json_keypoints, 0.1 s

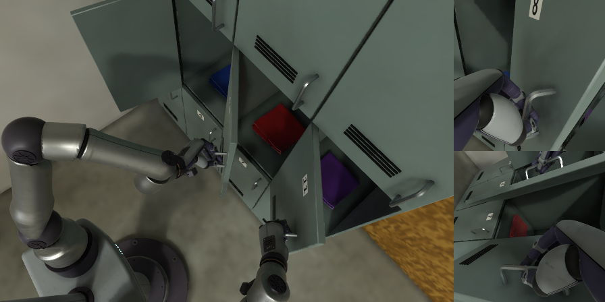R 567 -205 1001, 54 -21 -81, 35 94 -1, 0, tips 17 48 135, 23 63 139, 5 55 135, -12 52 131. L 549 95 995, 53 -45 -72, -65 -76 0, 0, tips 16 -49 134, 23 -57 136, 6 -60 137, -12 -59 133. Camera 325 -173 1931, 27 27 -92, 81 -58 6
{"right": {"points": [501.9, -179.6, 1098.4, 563.4, -214.3, 1000.9, 570.3, -195.5, 1000.6], "thumb": [16.6, 47.7, 134.9], "index": [23.5, 63.5, 138.8], "middle": [5.5, 55.3, 135.0], "ring": [-11.9, 51.8, 130.6]}, "left": {"points": [485.5, 148.6, 1081.2, 542.6, 87.3, 994.8, 555.6, 102.5, 994.8], "thumb": [16.4, -48.8, 133.9], "index": [23.0, -57.3, 136.3], "middle": [5.5, -60.0, 136.9], "ring": [-12.5, -58.9, 133.2]}}

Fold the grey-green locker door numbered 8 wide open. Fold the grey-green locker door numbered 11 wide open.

{"right": {"points": [487.7, -152.5, 1100.3, 541.6, -191.9, 1000.1, 550.3, -173.9, 999.7], "thumb": [20.8, 73.2, 122.3], "index": [21.5, 37.6, 126.7], "middle": [5.5, 52.9, 133.5], "ring": [-12.9, 61.0, 135.4]}, "left": {"points": [467.7, 177.6, 1082.4, 519.2, 111.7, 995.8, 533.3, 125.9, 995.7], "thumb": [20.5, -72.5, 122.0], "index": [22.0, -42.2, 129.3], "middle": [5.5, -51.4, 132.5], "ring": [-12.6, -56.0, 131.8]}}
